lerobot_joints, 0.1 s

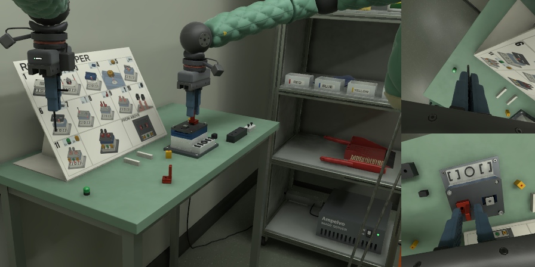R joints 83 7 -103 93 -99 76 -116, 672 213 908, 0 0 -100, -39 92 0, 20. L joints 68 86 -80 109 84 -79 70, 618 627 992, 0 0 -100, 73 -68 0, 3. Torso joints 777. Base. Camera -243 906 1224, 74 -59 -32, -61 -79 4
{"right_j1.pos": 82.6, "right_j2.pos": 7.3, "right_j3.pos": -103.5, "right_j4.pos": 93.0, "right_j5.pos": -98.8, "right_j6.pos": 75.6, "right_j7.pos": -115.5, "right_grip.pos": 18, "left_j1.pos": 67.9, "left_j2.pos": 85.9, "left_j3.pos": -79.7, "left_j4.pos": 108.8, "left_j5.pos": 84.0, "left_j6.pos": -79.0, "left_j7.pos": 70.4, "left_grip.pos": 3, "t1.pos": 776.8, "forward.pos": 0.0, "left.pos": 0.0, "turn_left.pos": 0.0}

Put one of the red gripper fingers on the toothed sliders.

{"right_j1.pos": 83.6, "right_j2.pos": 7.6, "right_j3.pos": -102.7, "right_j4.pos": 93.8, "right_j5.pos": -97.9, "right_j6.pos": 76.4, "right_j7.pos": -115.4, "right_grip.pos": 23, "left_j1.pos": 67.9, "left_j2.pos": 85.9, "left_j3.pos": -79.7, "left_j4.pos": 108.8, "left_j5.pos": 84.0, "left_j6.pos": -79.0, "left_j7.pos": 70.4, "left_grip.pos": 0, "t1.pos": 776.9, "forward.pos": 0.0, "left.pos": 0.0, "turn_left.pos": 0.0}
